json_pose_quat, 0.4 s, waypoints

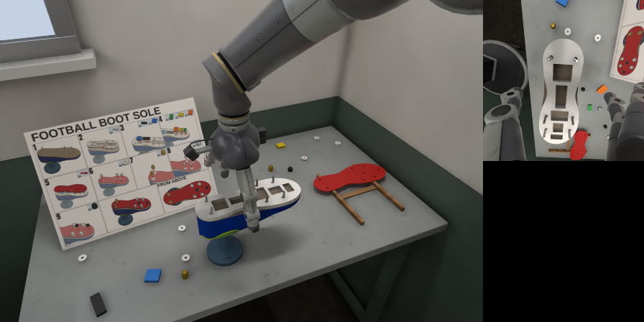R 567 390 173, 0 -1 -100, 94 35 0, 152, tips 0 -90 177, 30 123 158, 0 90 178, -30 123 158. Base. Camera 27 379 656, 81 0 -59, -1 -100 -2
{"arm": {"position": [0.567, 0.390, 0.173], "rotation": [0.004, 0.570, 0.821, -0.003], "gripper": 0.152, "thumb": [0.000, -0.090, 0.177], "index": [0.030, 0.123, 0.158], "middle": [0.000, 0.090, 0.178], "ring": [-0.030, 0.123, 0.158]}, "base": [0.000, 0.000, 0.000]}

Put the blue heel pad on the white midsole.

{"arm": {"position": [0.560, 0.408, 0.200], "rotation": [0.004, 0.518, 0.855, -0.002], "gripper": 0.127, "thumb": [0.000, -0.076, 0.176], "index": [0.030, 0.125, 0.157], "middle": [0.000, 0.072, 0.178], "ring": [-0.030, 0.124, 0.157]}}
